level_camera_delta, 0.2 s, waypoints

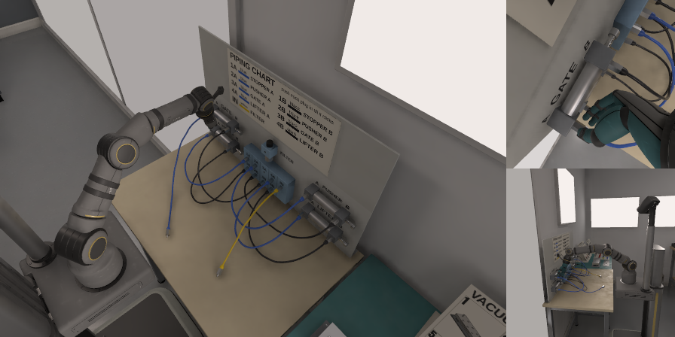R -167 862 1015, -27 45 85, 31 88 -37, 15, tips 13 25 104, 18 52 106, 3 52 105. Base. Camera 1058, 0 75 66, 100 -1 0

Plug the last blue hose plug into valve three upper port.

R500500498500500500506t500498500i500505499m500503500 B500500500
